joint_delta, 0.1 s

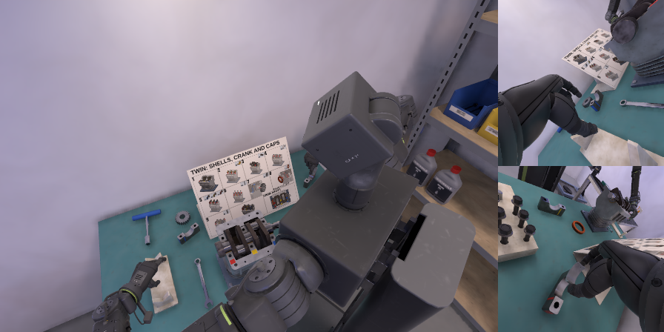R joints 43 86 -78 92 129 -62 -114, 329 -417 98, 2 2 -100, -11 99 2, 24, tips 12 14 104, 12 63 105, 5 38 52, -8 36 47, -19 35 42. L joints 49 75 -84 88 -10 44 65, 455 301 132, 21 -45 -87, -37 79 -50, 39, tips 12 -4 104, 13 -74 106, 5 -37 62, -8 -33 55, -18 -33 50. Torso joints 772. Base. Camera -23 361 976, 48 -50 -72, -75 -66 -4

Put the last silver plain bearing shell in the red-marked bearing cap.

R492454499426499491470485t501513498i502488498m500500500r500500500l500500500 L500500500500500500500499t500500500i500500500m500500500r500500500l501500499 B500500500
